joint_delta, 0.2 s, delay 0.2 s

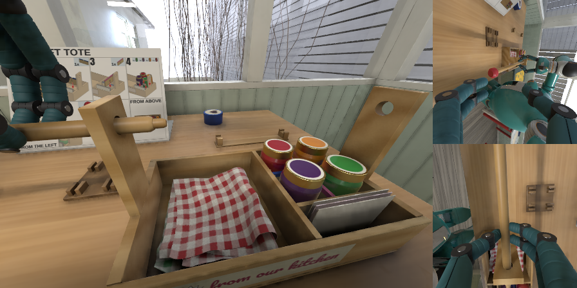R joints 104 17 -71 92 -84 89 -84, 339 130 180, 1 5 -100, 100 1 1, 9, tips 0 -13 145, 12 13 146, -12 13 146. L joints 23 98 -20 71 -22 103 -100, 341 464 264, -1 -86 -50, 0 -50 86, 57, tips 0 38 146, 12 -36 147, -12 -36 146. Torso joints 487. Base. Head -10 30. Camera 197 -16 229, 85 -15 -50, -17 -99 0

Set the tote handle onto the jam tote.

R495518502522501501503491t500526486i500474486m500476488 L500500500500500500500501t500500500i500501500m500500500 B500500500 E500500
